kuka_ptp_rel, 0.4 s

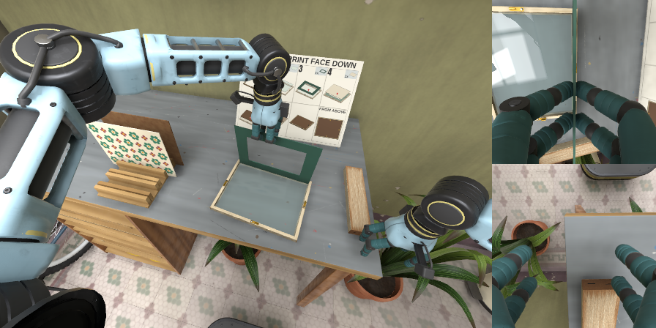R joints 57 70 -72 123 74 -85 -38, 386 -263 915, 0 0 -100, 0 100 0, 80, tips 19 -48 131, 19 48 131, -19 48 131, -19 -48 131. L joints 109 21 -110 79 -77 74 46, 567 69 1050, 18 -4 -98, 97 -15 18, 0, tips 19 6 130, 19 -6 129, -19 -6 130, -19 7 130. Torso joints 736. Base. Head 14 49. Camera 130 18 1434, 64 16 -75, 25 -97 0

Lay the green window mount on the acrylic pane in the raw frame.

R: PTP_REL {A1 0.05, A2 -0.03, A3 0.03, A4 -0.08, A5 0.08, A6 -0.06, A7 -0.06}
R: GRIP(79.6)
L: PTP_REL {A1 4.63, A2 4.90, A3 -4.08, A4 14.65, A5 -7.60, A6 -6.99, A7 10.96}
L: GRIP(4.1)
L: SET_thumb({thumb_x 0.0, thumb_y 12.3, thumb_z 4.2})
L: SET_index({index_x 0.0, index_y -17.4, index_z 7.2})
L: SET_middle({middle_x 0.0, middle_y -18.0, middle_z 7.9})
L: SET_ring({ring_x 0.0, ring_y 18.0, ring_z 7.8})
